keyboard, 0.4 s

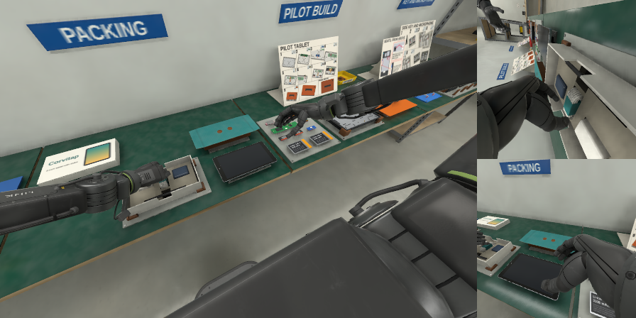R 144 333 399, -58 77 -28, -42 0 91, 50, tips 13 8 105, 18 71 106, 3 71 105, -10 71 102, -23 73 92. L -277 465 308, -29 75 59, -90 0 -44, 21, tips 13 -16 104, 13 -63 105, 5 -36 62, -8 -33 56, -18 -33 50. Base. Camera 523, 0 77 64, 100 0 0

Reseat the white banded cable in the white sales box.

R> x1 L> d2 f17 j1
